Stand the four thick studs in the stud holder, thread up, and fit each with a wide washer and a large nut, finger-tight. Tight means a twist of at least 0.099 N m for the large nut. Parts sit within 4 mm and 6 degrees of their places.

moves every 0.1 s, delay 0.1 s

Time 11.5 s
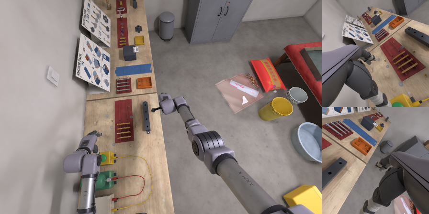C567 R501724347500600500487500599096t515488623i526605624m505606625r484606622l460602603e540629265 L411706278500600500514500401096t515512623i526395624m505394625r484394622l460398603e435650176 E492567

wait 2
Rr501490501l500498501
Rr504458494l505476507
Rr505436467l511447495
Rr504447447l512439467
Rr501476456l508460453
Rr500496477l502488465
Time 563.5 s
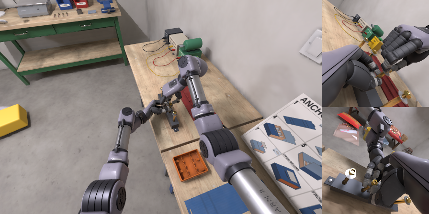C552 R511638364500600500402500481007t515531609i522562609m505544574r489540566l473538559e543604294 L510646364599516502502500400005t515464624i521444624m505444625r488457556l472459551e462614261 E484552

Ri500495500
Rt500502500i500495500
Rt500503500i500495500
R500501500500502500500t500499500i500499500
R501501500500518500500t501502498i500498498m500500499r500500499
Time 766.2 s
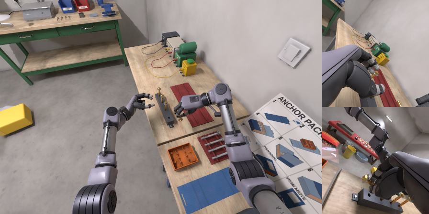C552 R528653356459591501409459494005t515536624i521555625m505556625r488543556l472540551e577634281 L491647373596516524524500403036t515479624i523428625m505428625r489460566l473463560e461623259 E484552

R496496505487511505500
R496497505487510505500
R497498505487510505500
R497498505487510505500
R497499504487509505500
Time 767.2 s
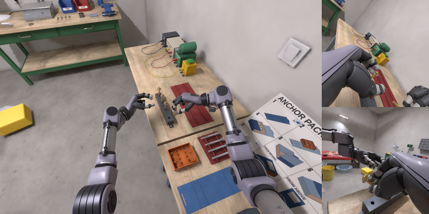C552 R523650360438575476426455550005t515536624i521555625m505556625r488543556l472540551e578633281 L491647373596516524524500403036t515479624i523428625m505428625r489460566l473463560e461623259 E484552

R497501504486509506500
R497502504486508506500
R497503504486508507500
R497503504487508507500
R497503504486508507500
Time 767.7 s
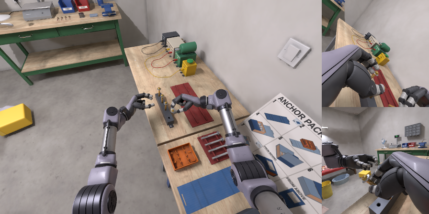C552 R521650362426559469441464572005t515536624i521555625m505556625r488543556l472540551e578634280 L491647373596516524524500403036t515479624i523428625m505428625r489460566l473463560e461623259 E484552

R497503503486508507500
R497503503486508507500
R497503503486508507500
R498504503485507508500i499491496m500497499
R498504502486507508500
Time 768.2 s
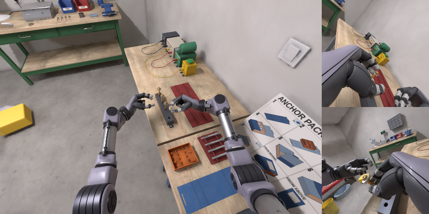C552 R519651364414540467456479588005t515536624i521555625m505556625r488543556l472540551e579637278 L491647373596516524524500403036t515479624i523428625m505428625r489460566l473463560e461623259 E484552

R498504502486507508500
R498504501487507508500
R499504501489505506500
R499502500493503504500
R499500501497502502500
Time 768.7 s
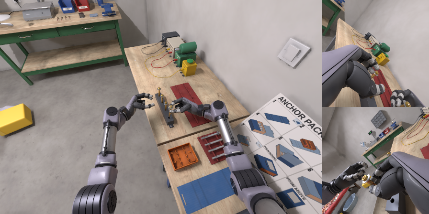C552 R518653365407519470469497595005t515535624i521555625m505557625r488543556l472540551e579640275 L491647373596516524524500403036t515479624i523428625m505428625r489460566l473463560e461623259 E484552

hold
R500500500
hold
hold
R500501500499500499500
R499502501498500497500
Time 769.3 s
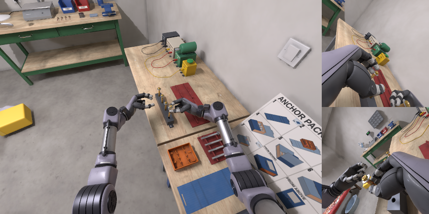C552 R518653365406517471471499596005t515535624i521555625m505557625r488543556l472540551e579640274 L491647373596516524524500403036t515479624i523428625m505428625r489460566l473463560e461623259 E484552

R499503502497500496500
R499504502498500496500
R500505502499500497500
R500505501499500498500
hold
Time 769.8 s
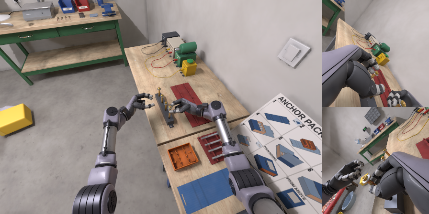C552 R517655366407522471471504596005t515535624i521555625m505557625r488543556l472540551e577640275 L491647373596516524524500403036t515479624i523428625m505428625r489460566l473463560e461623259 E484552

hold
hold
R500502500
R500503500
R500504500
R500504501
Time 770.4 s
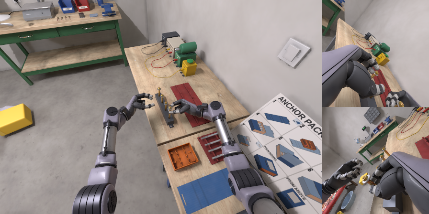C552 R517657365407522471471505596005t515535624i521555625m505557625r488543556l472540551e577640275 L491647373596516524524500403036t515479624i523428625m505428625r489460566l473463560e461623259 E484552

R500506501
R499507500
R499508500
R500508500
R500508500
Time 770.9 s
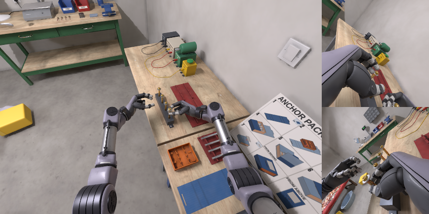C552 R517660366407522470471505596005t515535624i521555625m505557625r488543556l472540551e576639276 L491647373596516524524500403036t515479624i523428625m505428625r489460566l473463560e461623259 E484552

R500507500
R500506500
R500504500
hold
hold
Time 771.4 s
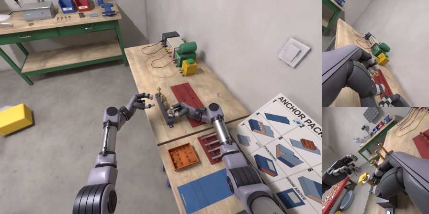C552 R517664366407522470471505596005t515535624i521555625m505557625r488543556l472540551e576639276 L491647373596516524524500403036t515479624i523428625m505428625r489460566l473463560e461623259 E484552

hold
R500501500t501506498i500496498m500498499
R500502500t499500500i500499500m500499500
Rt500499500i500501500m500501500
hold
R500501500t501500500i500501500m500502500
R501501500t500499500i500501500m500502500
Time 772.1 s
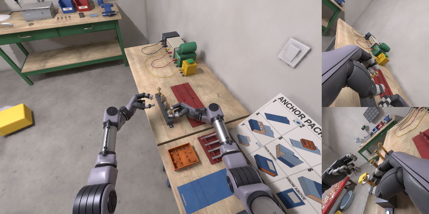C552 R517664366407522471471505596008t514533625i521556625m505557625r488543556l472540551e575639277 L491647373596516524524500403036t515479624i523428625m505428625r489460566l473463560e461623259 E484552

R502500500t500495500i501506500m500505500
R505499501t500494500i501508500m500507500r500498504l500499504
R509499502t500496500r500497507
R512498504l500499504
R514498504i500502500r500499505l500499504
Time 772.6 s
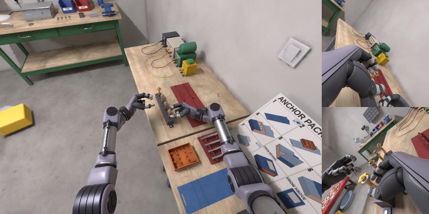C552 R519664366407522471471505596021t515528625i522564625m505564625r488541560l473539554e577638277 L491647373596516524524500403036t515479624i523428625m505428625r489460566l473463560e461623259 E484552

R514498504r500500504l500499504
R511499503l500499503
R508499502l500499502
R504499501
hold
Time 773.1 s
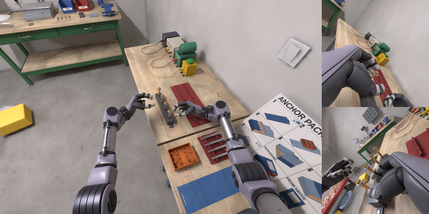C552 R526663368407522471471505596022t515528625i522565625m505565625r489540566l473538559e580635279 L491647373596516524524500403036t515479624i523428625m505428625r489460566l473463560e461623259 E484552

hold
hold
R499497500502497498500 L500501499t500497500i500503500m500502500
R499494501505494497500 L500501498t501492499m500504499l500500499
R500491501508492495500 L501500497500501500500t500499500i500501500m500501500
R500488500510490493500 L502499496500502500500t500496500i500502500m500502500
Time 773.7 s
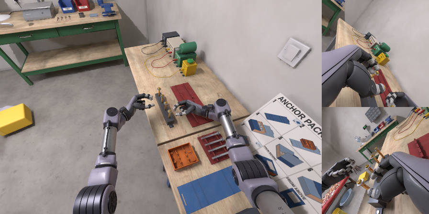C552 R526662368409525467467502594022t515528625i522565625m505565625r489540566l473537559e579633282 L491647373596516524524500403032t515476624i523430625m505430625r489460566l473462560e461624259 E484552

R500487500511489493500 L502501494500502500500t500501500i500501500m500500501
R499488501512489493500 L502501494500502500500i500501500
R498487501512489493500 L503500495500502500500
R499487501512488493500 L503499496500502500500
R499488501512488492500 L503500496500502500500
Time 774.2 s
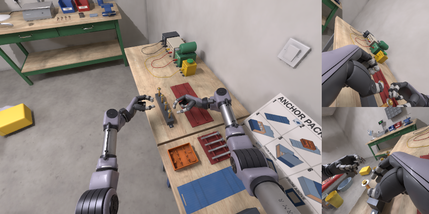C552 R526656368421544458448488585022t515528625i522565625m505565625r489540566l473537559e577625289 L492647370597516520521500402029t515475624i522431625m505431626r489460566l473463559e462626257 E484552

R499488500511489492500 L504500496500502500500
R499488500511489493500 L504500496500502500500
R498488500511488493500 L504501497500502500500
R497487500512488493500 L505500498500502500500
R497487500512489492500 L505500498500502500500
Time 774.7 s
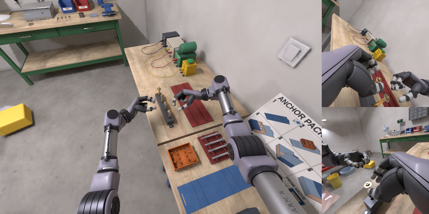C552 R526650368438563454430480568022t515528625i522565625m505565625r489540566l473537559e572614295 L495647368597516517517500401029t515475624i522431625m505431626r489460566l473463559e463627256 E484552

R497488499511489492500 L505501497500502500500
R496488498511489493500 L505501497500502500500
R496488498512488493500 L505499498500502500500
R496488498512488493500 L504500498500502500500
R495489498511489493500 L504501498500502500500
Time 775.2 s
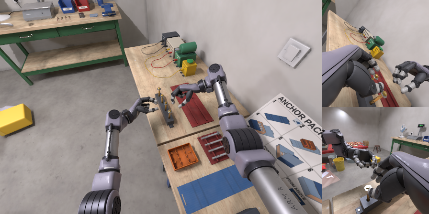C552 R525644368457581460414477546022t515528625i522565625m505565625r489540566l473537559e567609298 L497647367598516513513500401029t515475624i522431625m505431626r489460566l473463559e463627256 E484552

R494489497511489493500 L505501498500502500500
R494489497511489493500 L506501498500502500500
R494489497512488493500 L506501498500502500500
R493490498512488493500 L505501498500502500500
R492490497511489493500 L505500498500502500500
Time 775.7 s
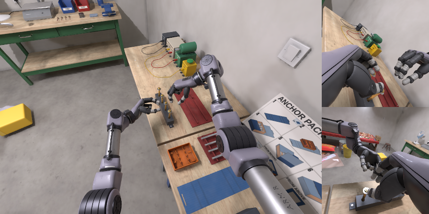C552 R523639367476593472404482522022t515528625i522565625m505565625r489540566l473537559e561607298 L500648365598516509510500400029t515475624i522431625m505431626r489460566l473463559e464626257 E484552

R491491497511489492500 L505500498500502500500
R491493497511489492500 L506500498500502500500
R490494497511489493500 L506501499500502500500
R490496497511489493500 L505501499500502500500
R491498498509491495500 L503500499
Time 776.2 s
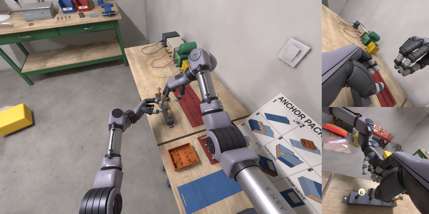C552 R518634366493599490400493498022t515528625i522565625m505565625r489540566l473537559e553607297 L503648364599516506506500400029t515475624i522431625m505431626r489460566l473463559e464625258 E484552

R493499498506494497500 L502500500500501500500
L502500500
hold
R500500500500500499500
R500500500
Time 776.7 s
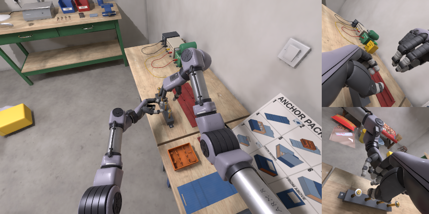C552 R516634366499600499401499488022t515528625i522565625m505565625r489540566l473537559e549608296 L504648364599516504504500400029t515475624i522431625m505431626r489460566l473463559e464624258 E484552

hold
hold
Rt500496501i500506502m500496498
Rt500484502i502519503m500484486
Rt500470501i503530502m500477466
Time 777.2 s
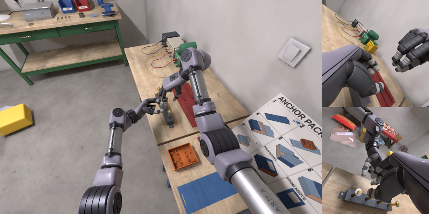C552 R516634366500600499401500488025t515526625i522569626m505563624r489540566l473537559e549608296 L505648364599516504504500400029t515475624i522431625m505431626r489460566l473463559e464624258 E484552

Rt501465498i503529499m500482459
Rt501474496i502521496m500493468
Rm500500484
Rm500500494
Rm500501496
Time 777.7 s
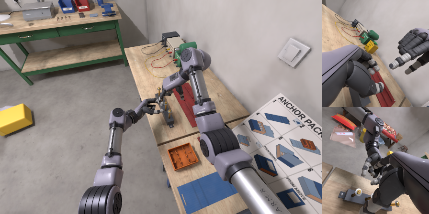C552 R516634366500600499401500488069t515489623i526604625m505543578r489540566l473537559e549608296 L504648364599516504504500400029t515475624i522431625m505431626r489460566l473463559e464624258 E484552

Rm500501496
hold
hold
hold
R500501500 L500502500
R500508500e501507500 L500508500e499507500
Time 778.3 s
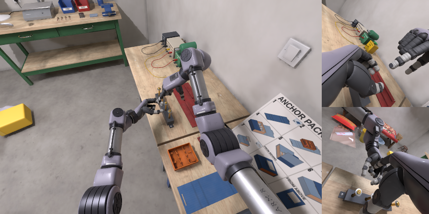C552 R516634366500600499401500488071t515488623i526605624m505544574r489540566l473537559e549608296 L505648364599516504504500400029t515475624i522431625m505431626r489460566l473463559e464624258 E484552

R500517500e501516500 L500516500e499516500
R500523499e501521500 L500523499e499519501
R500524500e501521500 L500525500e497516503
R500522501e501520500 L500522501e498517502
R500519501e500520500 L499519501e500521500
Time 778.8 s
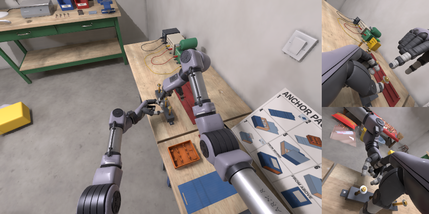C552 R513635364500600499401500489071t515488623i526605624m505544574r489540566l473537559e545606294 L502649363599516503503500400029t515475624i522431625m505431626r489460566l473463559e459620259 E484552

R500512500e500517501 L500513500e502524497
hold
R500500500
hold
hold
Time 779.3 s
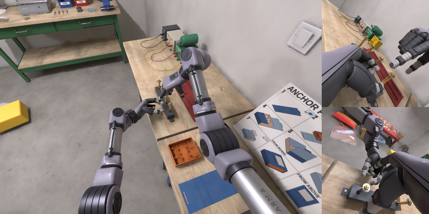C552 R514631364500600500401500490071t515488623i526605624m505544574r489540566l473537559e545604294 L502645362599516502502500400029t515475624i522431625m505431626r489460566l473463559e460621257 E484552

hold
hold
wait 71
Rt500502501i500499501 Lt500501500m500502499
Rt499509501i499492501 L501500500
R500501500t500513501i499488501 L502500500t500495499i500503499m500504498
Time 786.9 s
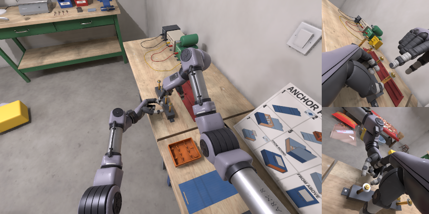C552 R514631363500600499401500490071t515488623i526605625m505544574r489540566l473537559e545605293 L502645362599516502502500400029t515475624i522431625m505431626r489460566l473463559e460621257 E484552

Rt500514500i499487500 L504501500t500500501i500501500m500501500
R500502500t500512495i499490496 L506501500t500498500i500501500
R500503500t500511490i499490492 L508501501t501490498i500505499m500504499r500500498l500500499
R500504500t500511486i499490488 L509501501t500498500i500501500m500501500r500500501l500500501
R500504500t500510488i499491487 L509501500t500501501i500499501m500499501r500500501l500500501
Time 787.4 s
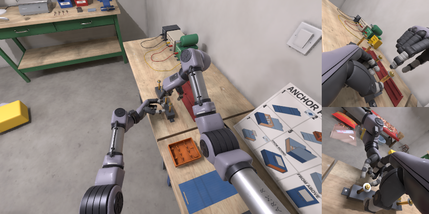C552 R514632363500600499401500490042t515508620i524586622m505544574r489540566l473537559e545605293 L505646362599516502502500400024t515472624i522433625m505434625r489460565l473463559e461620258 E484552

R499505500t500510493i499491491 L509501500i500497501l500500501
R499506500t500510497i499491496 L508501500
R499506500i499493500 L508500500m500499500
R500507500500501500500t500504500 L507501499t500501500
R500508500i499495500 L506501499
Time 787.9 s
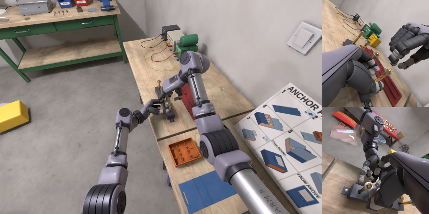C552 R513635364500600499401500490019t515523608i523571610m505544574r489540566l473537559e545606293 L510646362599516502502500400025t515473625i522433625m505433626r489460566l473463560e464619258 E484552

R500508500 L505501500
R500506500t500501500 L504501500
R500505501t500502500 L503500501
R500504501t500500499i500498499 L503500501
R500502500t500499500i500501500
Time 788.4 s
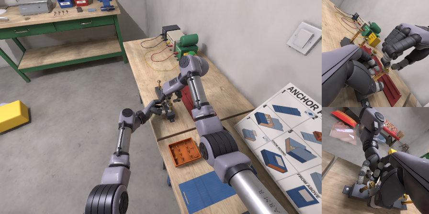C552 R513639364500600499400500491014t516526608i523566610m505544574r489540566l473537559e545607292 L512647362599516502502500400026t515474625i522433625m505433626r489460566l473463560e465619258 E484552

R500501500t500499500i500499500
Rt500503499i500497499m500500499r500500499l500500499
Rt500501500i500500501m500500501r500499500l500501500
Rt500501500i500501500m500500501l500501500
Rt500500501m500500501r500500501l500500501
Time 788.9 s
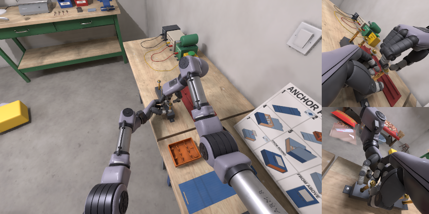C552 R513639364500600499400500491012t515527608i522564609m505543574r489540566l473538559e545608292 L513647362599516502502500400026t515474625i522433625m505433626r489460566l473463560e465619258 E484552

Rt500501501i500498500
Rt500504500i500495500 L500501500
R500501500t500505500
Ri500495500 L500500500
R501502500t500503500i500495500
Rt500502500i500495500
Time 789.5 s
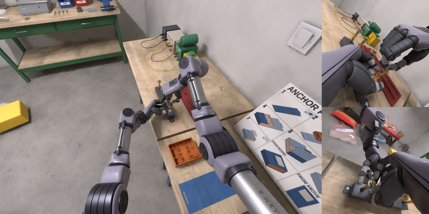C552 R513639364500600499400500491006t515531608i522560609m505544575r489540566l473538560e545608292 L513647362599516502502500400026t515474625i522433625m505433626r489460566l473463560e465618258 E484552

Rt500502500i500495500
Rt500503500i500495500
R500500500500501500500t500499500i500499500
R500500499500507500500t501503498i500497498m500500499r500500499l500500499
R500500499500513500500t501506497i500495496m500500497r500500497l500500497
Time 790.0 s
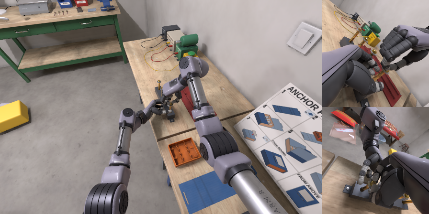C552 R514640364500600499400500491002t515532609i522555610m505544575r489540566l473538560e545608292 L513647362599516502502500400026t515474625i522433625m505433626r489460566l473463560e465619258 E484552

R500501500500516501500t501507496i500494495
R500501500500515500500t501507497m500500497r500500497
R500500500500512500500t501508497i499492496m500500497r500500497l500500498
R500500500500508500500m500500497r500500497l500500498
R500500500500504500500m500500497r500500497l500500498
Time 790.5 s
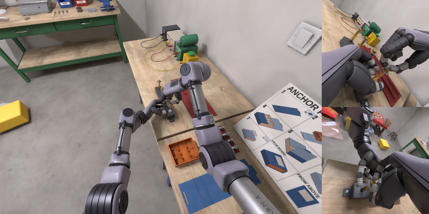C552 R514640364499600500401499517001t515533608i522555609m505544571r489540563l473538557e546617288 L513647362599516502502500400026t515474625i522433625m505433626r489460566l473463560e465618258 E484552

Rm500500497r500500497l500500498
hold
Rm500500497r500501497l500501498
Lt500497500i500502500m500502500
Rm500500497l500501498 L501500500t500494500i500505500m500505500
